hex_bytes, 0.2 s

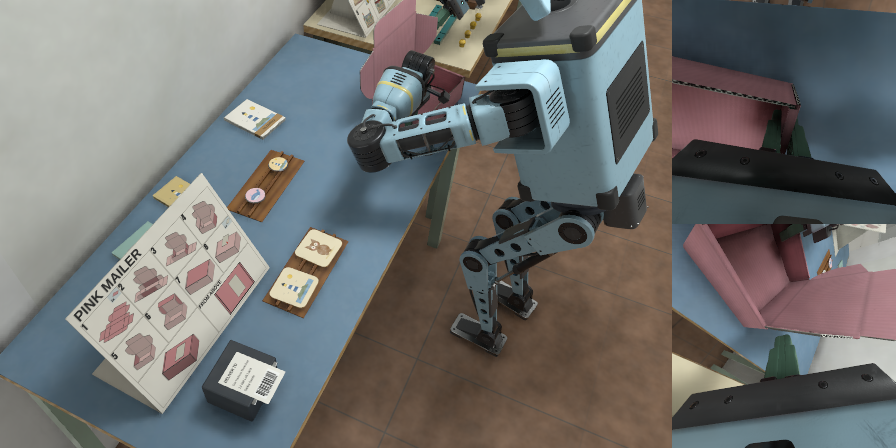R 297 1072 1672, -63 59 -51, -45 -81 -37, 0. L 212 1200 1366, -1 100 0, -59 -1 -81, 9. Base. Camera 2041, 0 77 64, 100 0 0

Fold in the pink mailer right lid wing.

8B18348437D87BC830FFF800800800800800800F30800800800
